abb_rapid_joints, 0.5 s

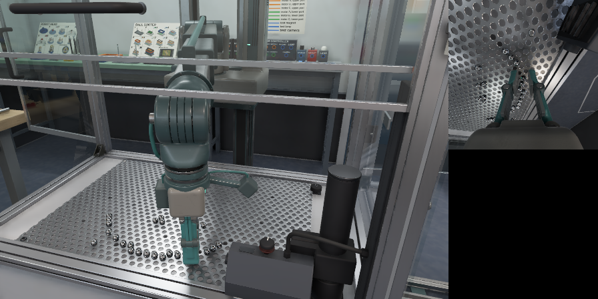R joints -17 86 180 180 0 -86 -91, 832 240 23, 0 0 -100, 95 31 0, 19. Torso joints 614. Camera 1221 408 382, -88 -25 -39, -27 96 0
MoveAbsJ [-17.0,86.1,180.2,180.2,0.2,-86.1,-91.2], vmax, fine, tool0;
g_MoveTo 18.9;
Set_torso [614.0];

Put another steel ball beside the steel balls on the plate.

MoveAbsJ [-17.0,85.8,180.4,180.4,0.2,-85.9,-90.7], vmax, fine, tool0;
g_MoveTo 8.9;
